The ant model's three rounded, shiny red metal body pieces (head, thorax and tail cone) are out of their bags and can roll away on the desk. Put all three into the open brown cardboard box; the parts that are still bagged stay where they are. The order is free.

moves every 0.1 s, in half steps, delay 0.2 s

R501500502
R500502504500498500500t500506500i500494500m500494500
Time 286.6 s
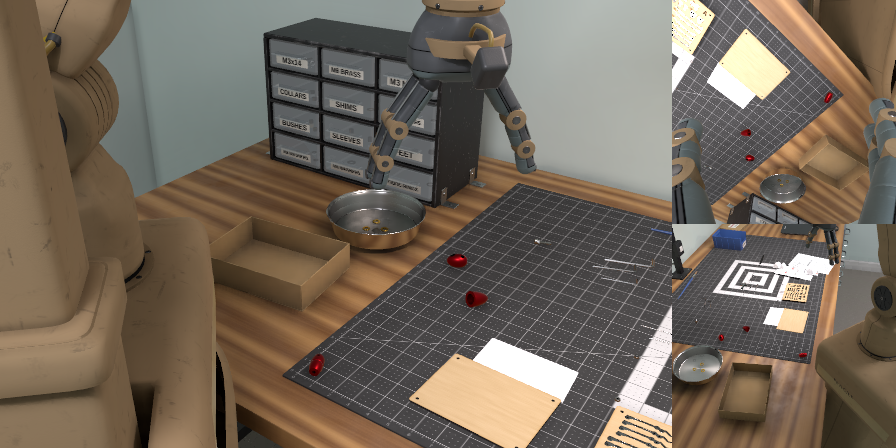C527 R522555387500600500401500487106t500437622i510562623m490562623e469492389

R502504508500496500500t500512500i500489500m500489500
R504506513499492498500i500489500m500489500
R505506520499488498500t500510499i500490499m500490499
R507508523499486498500t500507499i500490499m500490499
R508510525499484498500t500506500i500489500m500489500
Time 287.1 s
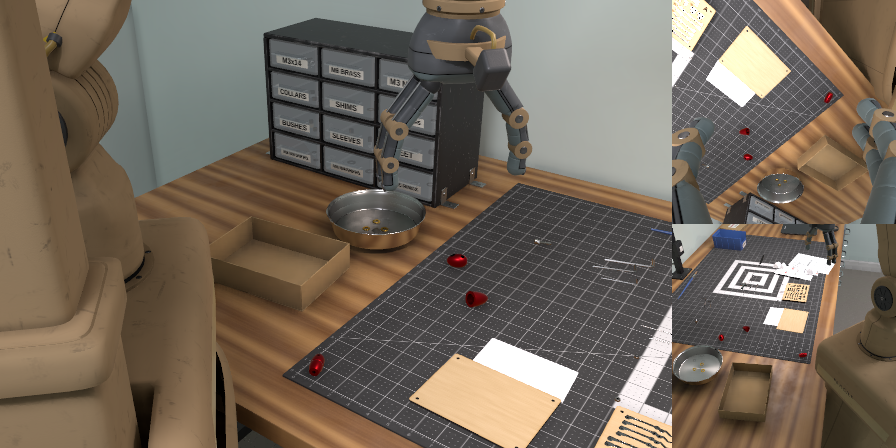C527 R522556389501600500401501483092t500446623i510553624m490553624e469492389

R509514529499480498500t500505500i500488500m500488500
R510516535499478498500t500506500i500487500m500487500
R514520538498474496500t500507500i500488500m500488500
R516522541498472496500t500508500i500489500m500489500
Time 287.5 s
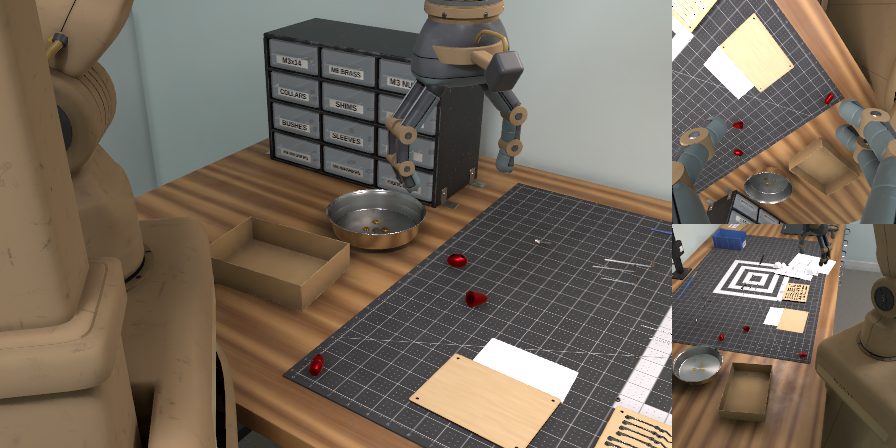C527 R524558393501600499404501473075t500453622i510542623m490542623e470493391

R516522541498470496500t500509500i500495500m500495500
R517524540498470496500t500509500i500495500m500495500
R517526540500470496500t500509500
R516526541501470497500t500501500i500498500m500498500
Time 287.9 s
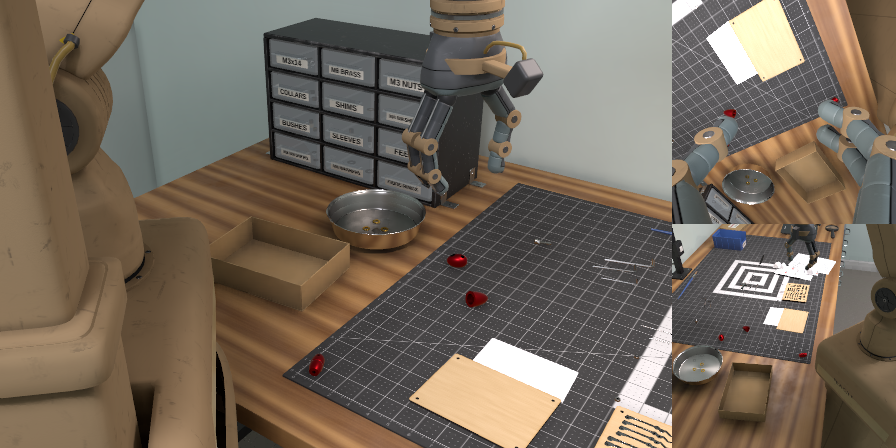C527 R527563402504600498412502452052t500462622i510528623m490528623e473495395

R513526540499470498500t500509498i500491498m500491498
R514528542498470496500t500503500i500499500m500499500
R514528542500470496500t500507499i500496499m500496499
R513528540500470496500t500501501i500504501m500504501
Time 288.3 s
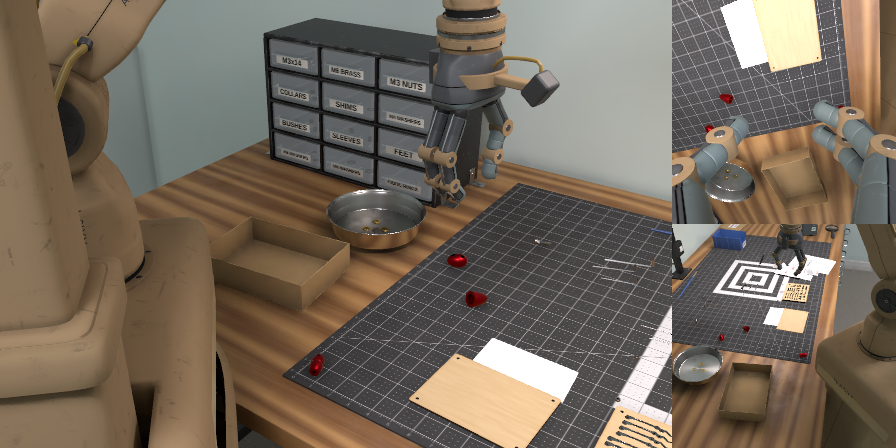C527 R530569411506600498426503433041t500469622i510525623m490525623e477498399

R512528539500470496500
R512532539498470496500
R512532539498470496500
R512532539500470496500
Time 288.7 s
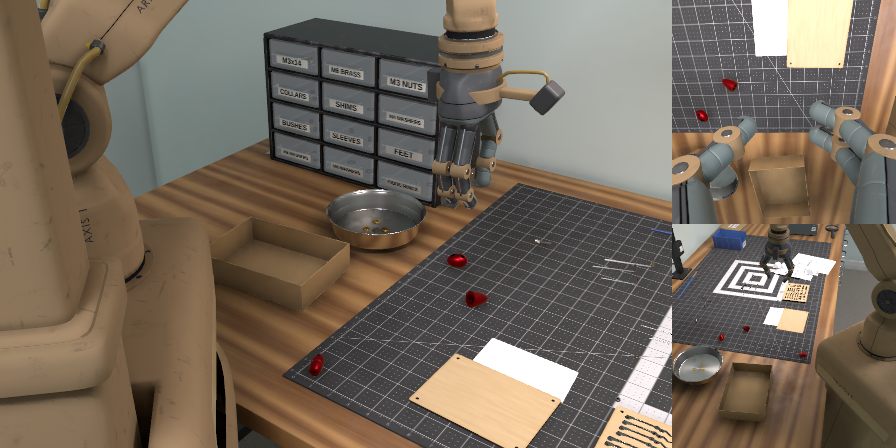C527 R533575419509600499443504418036t500474622i510524623m490524623e480502403

R512534534500470496500
R511536532498470496500
R511536532498470496500
R510536531500470496500
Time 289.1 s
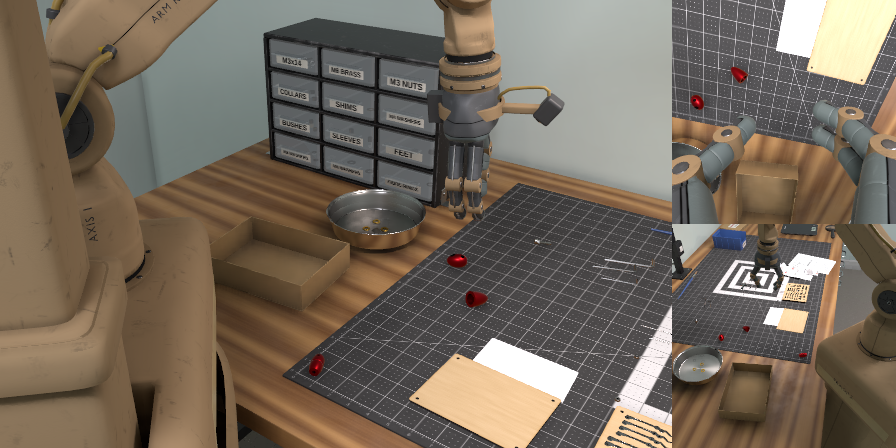C527 R536583427511599500463504407038t500474622i510526623m490526623e484507407

R509538529500470496500
R507540528500470496500
R506542526498470496500
R508542525498470496500
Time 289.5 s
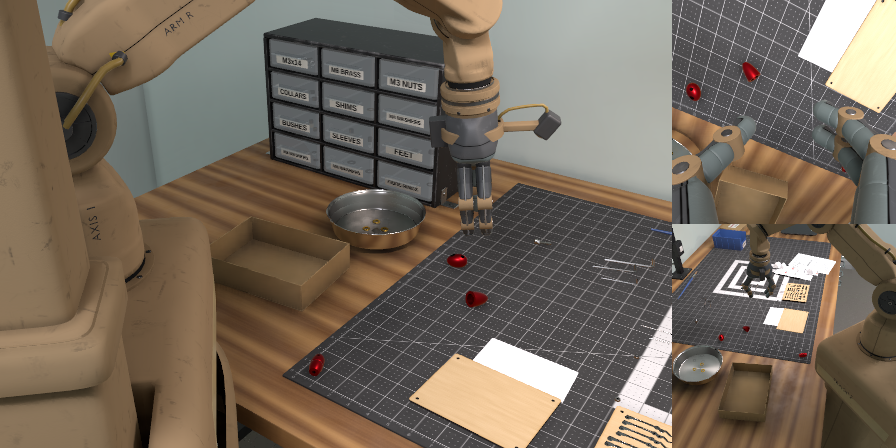C527 R538591433514599502485504401038t500474622i510526623m490526623e487513411

R508544525499470498500
R507544523501472497500
R503542521500472496500
R502540519498474496500
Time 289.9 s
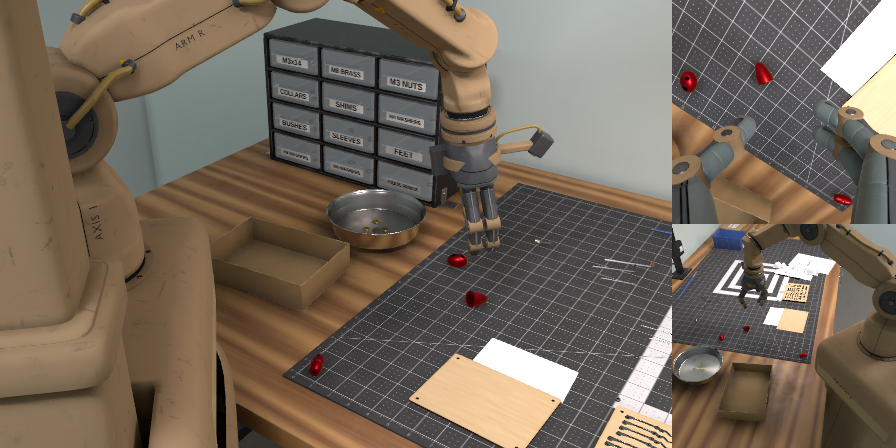C527 R540599438515599503506503400038t500474622i510526623m490526623e489521414

R503536516498476496500
R503532512501480497500
R503526510501482497500
R503520507499486498500
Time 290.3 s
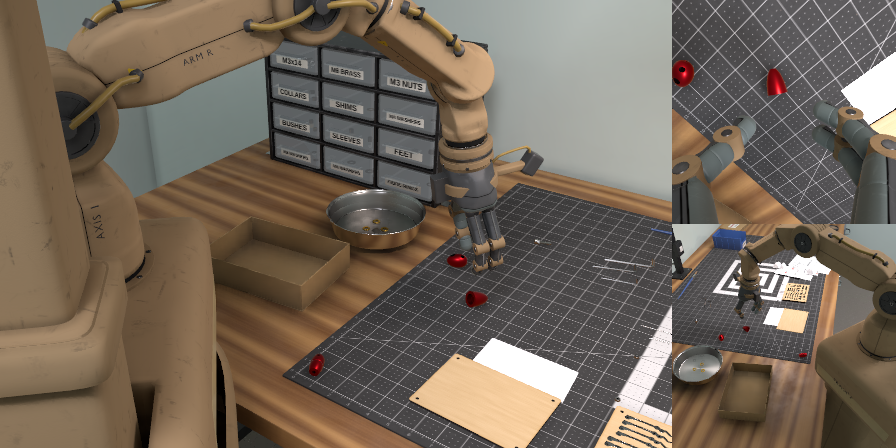C527 R540608442516599505526501403038t500474622i510526623m490526623e491528417

R501518506499490498500
R500514504499492498500
R501508502500494500500
R501502502
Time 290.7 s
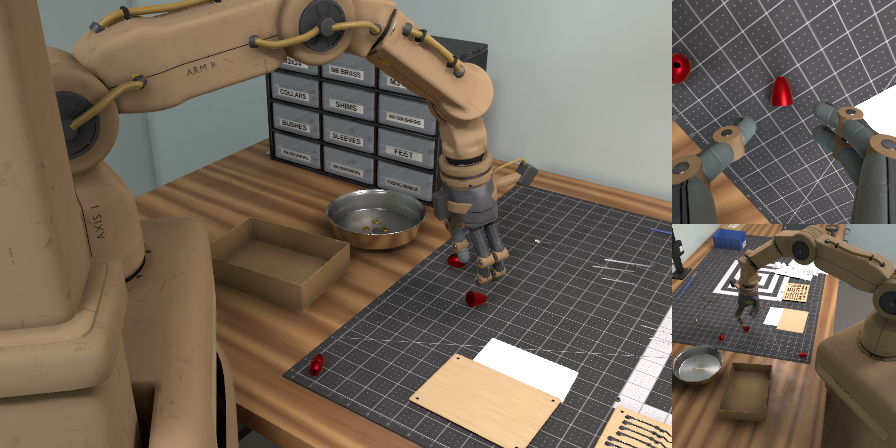C527 R541614444516598507538501408038t500474622i510526623m490526623e491532417

hold
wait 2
R500502500
R500504500
R501506502
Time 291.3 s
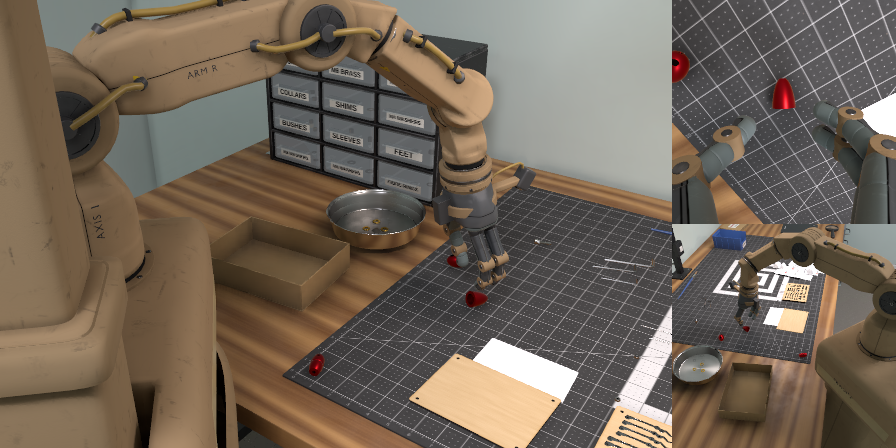C527 R541615444516598508541501409038t500474622i510526623m490526623e492533417

R499508503
R499512503
R501512502
R503512501
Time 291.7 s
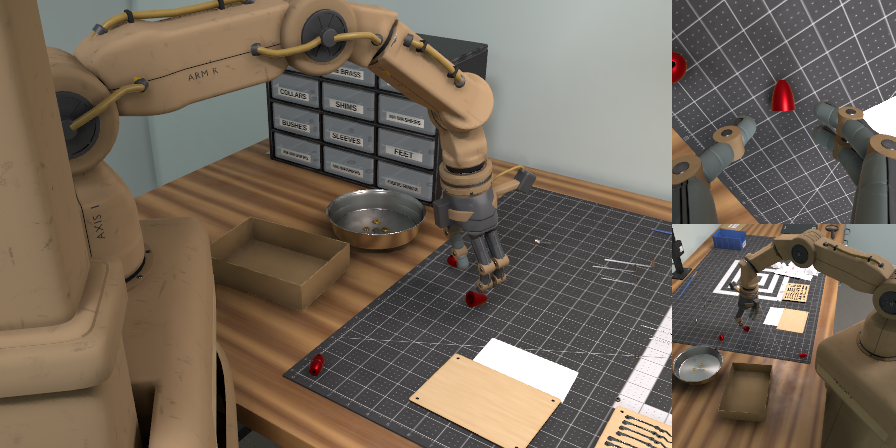C527 R541616444516598508541501409038t500474622i510526623m490526623e492534418

R503512501
R502510504
R501510502
R501512502
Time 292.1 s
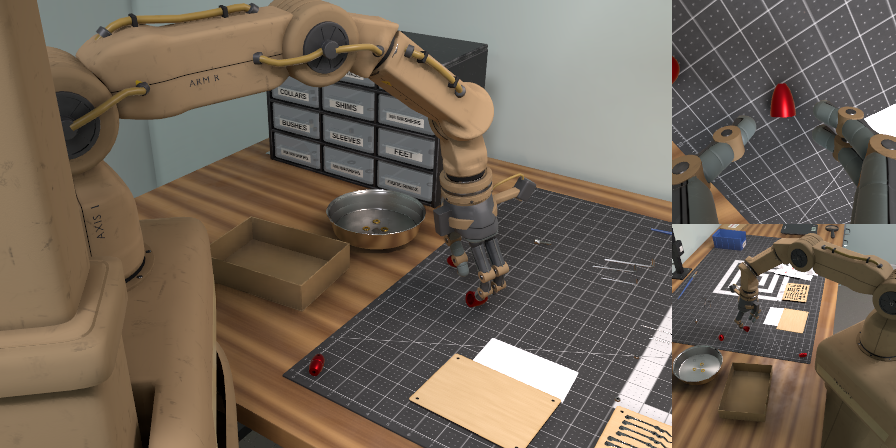C527 R542619445516598508541501409038t500474622i510526623m490526623e492537418

R501512502
R501510502
R502508504
R502510504
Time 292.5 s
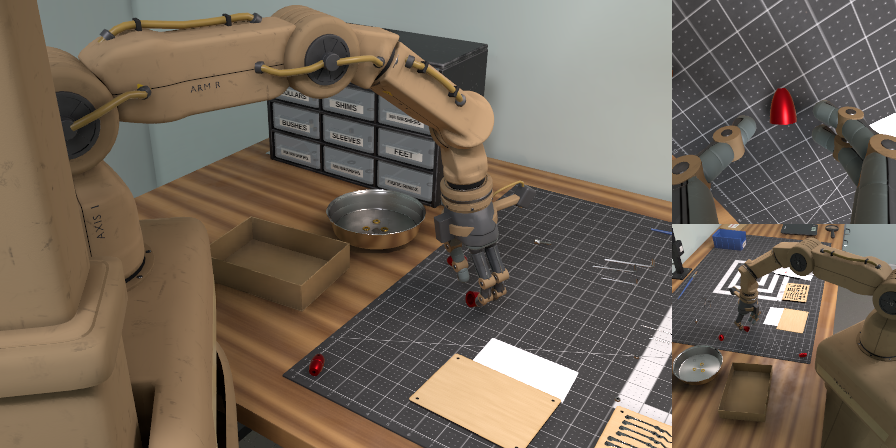C527 R542622445516598508541501409038t500474622i510526623m490526623e492540418

R501512502
R503512501
R501510502
R502506504
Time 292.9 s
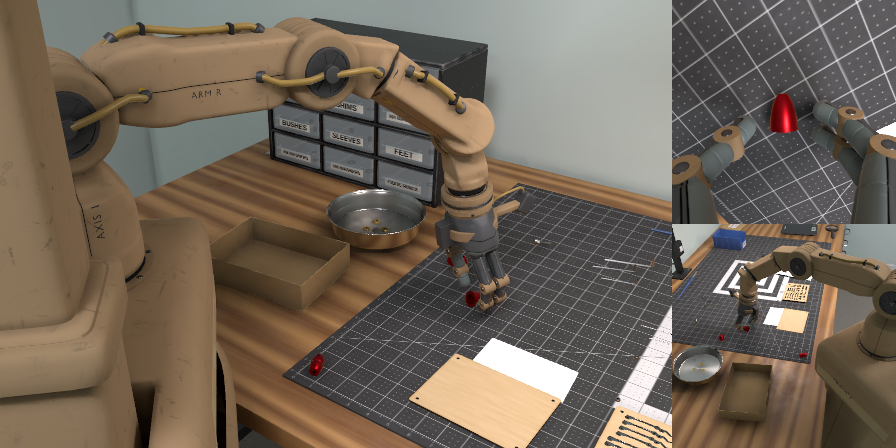C527 R542624445516598508541501409038t500474622i510526623m490526623e492543418

R501504502
hold
R501500502
hold
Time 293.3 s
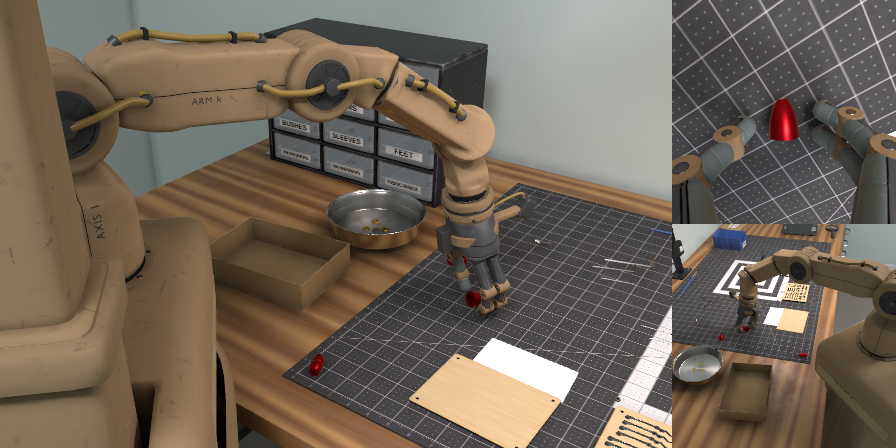C527 R543625445516598508541501409038t500474622i510526623m490526623e492545418

hold
R498502501t500504500i500496500m500496500
R497504504t500503499i500498499m500498499
R499502503t500507498i500495499m500495499
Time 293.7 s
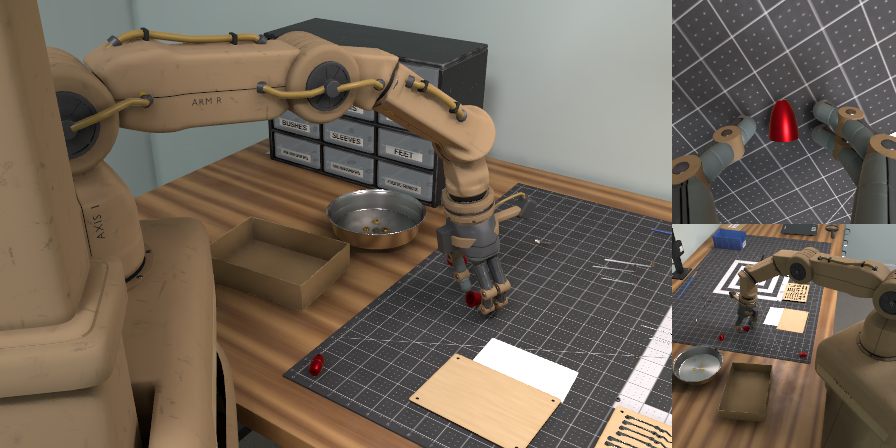C527 R543626445516598508541501409038t500474622i510526623m490526623e492545418

Rt500504500i500496500m500495500
Rt500504501i500496501
R498500501t500503501i500496501m500496501
Rt500504500i500495500m500496500
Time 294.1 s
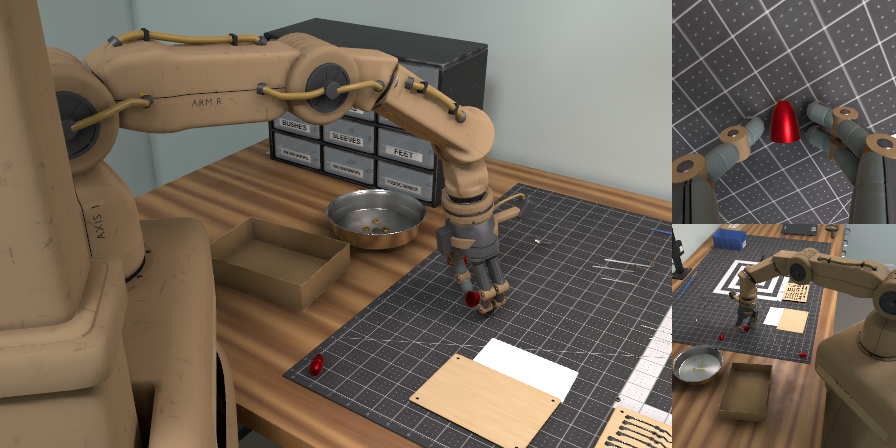C527 R543626445516598508541501409027t500479622i510521623m490521623e492546418

Rt500505500i500494500m500495500
Rt500505500i500494500m500495500
Rt500505500i500495500m500495500
Rt500500499i500494500m500499500
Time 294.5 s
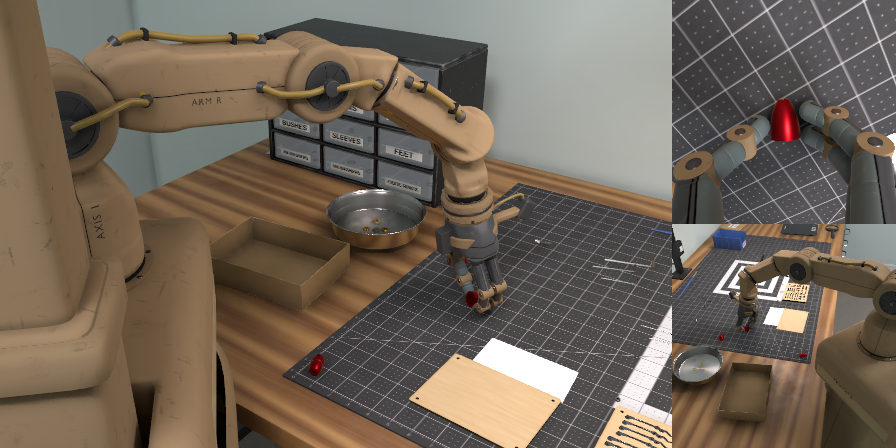C527 R543626445516598508541501409019t500484622i510516623m490518623e492545418

Rt500501499i500498499m500498499
Rt500505498i500497498m500496498
Rt500510497i500496498m500493498
Rt500511496i500494498m500493498
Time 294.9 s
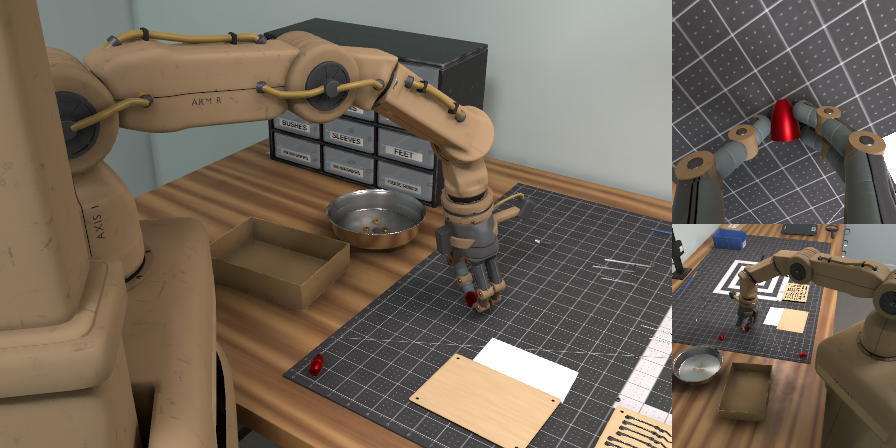C527 R543626445516598508541501409016t500484622i510513624m490517623e492545418

hold
hold
Rt500509497
Ri500493498
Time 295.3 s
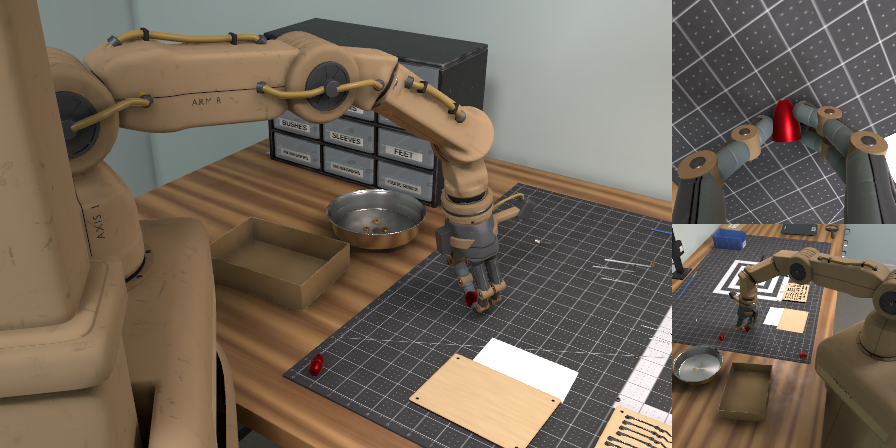C527 R543626445516598508541501409014t500486622i510513623m490516623e492546418

hold
hold
R500498500
R498494501
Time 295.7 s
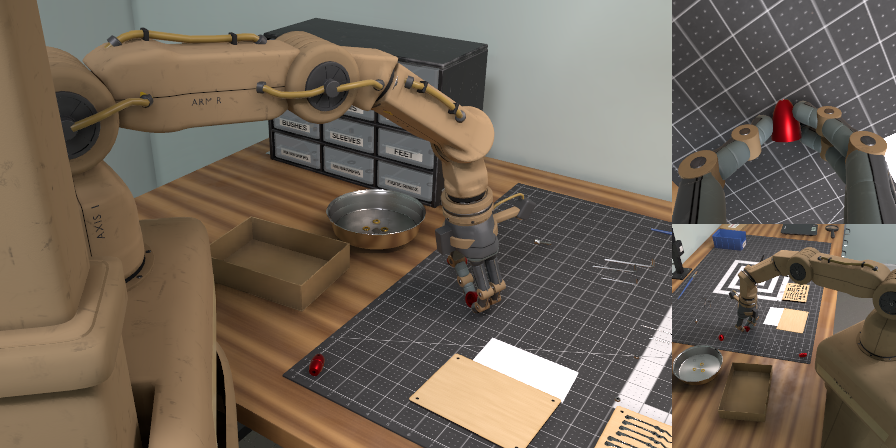C527 R543626445516598508541501409014t500486622i510512623m490516623e492546418

R497486504
R495482504
R493480503
R490478503
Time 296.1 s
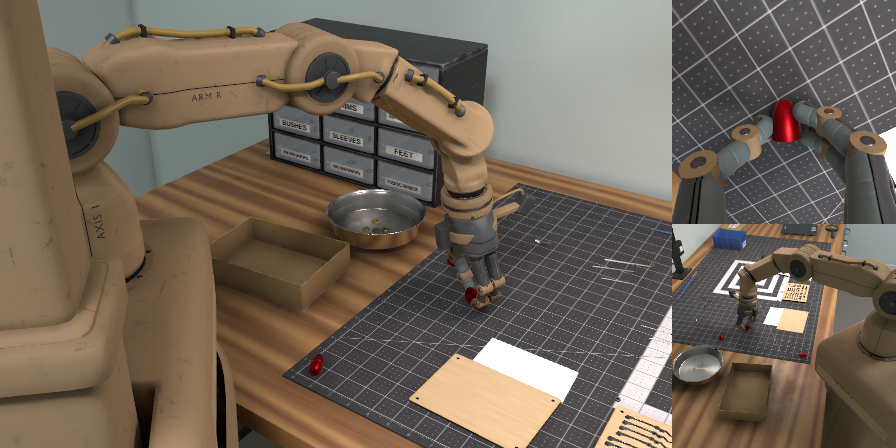C527 R542624446516598508541501409014t500486622i510512623m490516623e492544418

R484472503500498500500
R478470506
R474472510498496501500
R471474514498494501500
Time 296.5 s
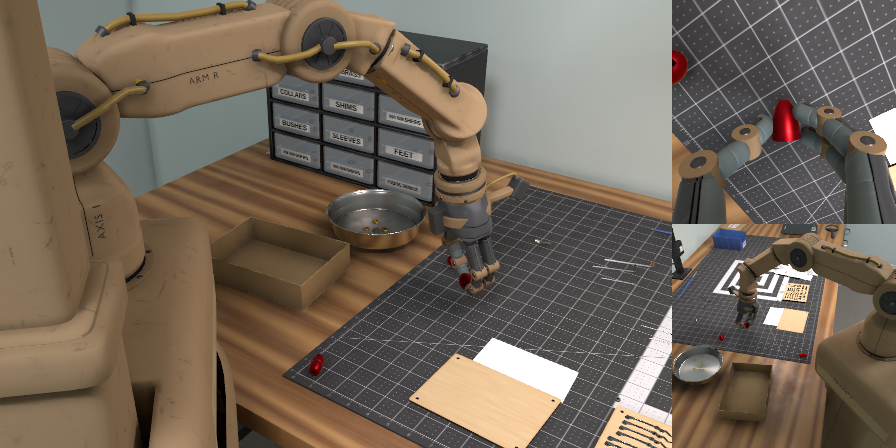C527 R540618446516598508541501409014t500486622i510512623m490516623e492536419

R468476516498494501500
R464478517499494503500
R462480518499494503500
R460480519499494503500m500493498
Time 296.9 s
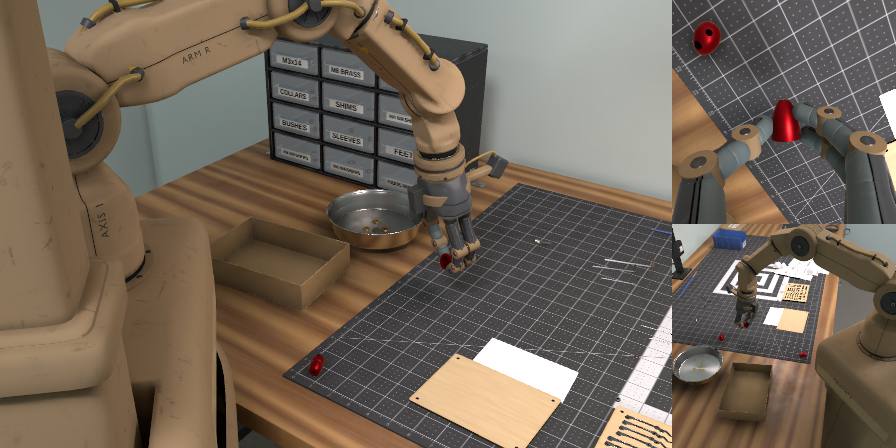C527 R533613449516598508545500411014t500486622i510512623m490516623e488527420

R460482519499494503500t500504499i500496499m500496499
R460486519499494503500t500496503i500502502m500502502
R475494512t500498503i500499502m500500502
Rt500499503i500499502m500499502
